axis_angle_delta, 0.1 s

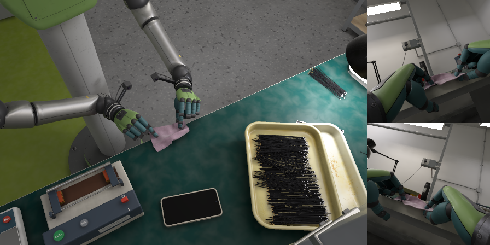R 411 30 5, 84 29 -46, 51 -13 85, 0, tips 16 37 124, 16 53 126, 6 44 73, -10 40 65, -21 39 59. L 439 123 1, 62 -63 -47, -52 12 -85, 39, tips 10 3 124, 21 -58 126, 6 -43 74, -10 -40 66, -21 -39 59. Camera 796 -202 783, -39 37 -85, 66 75 2

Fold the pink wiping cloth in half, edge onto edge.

right position: -0.2 0.0 0.0; rotation: -0.33 0.88 0.34 0.1; thumb: 0.0 0.4 -0.1; index: 0.2 -1.0 -0.3; middle: 0.0 0.0 -0.3; ring: 0.0 0.0 -0.2; little: 0.1 0.0 -0.3
left position: 0.0 0.0 0.0; gripper: 3.7; thumb: 0.1 0.0 0.1; index: -0.1 0.3 -0.1; middle: 0.0 0.0 0.0; ring: 0.0 0.0 0.0; little: 0.0 0.0 0.0
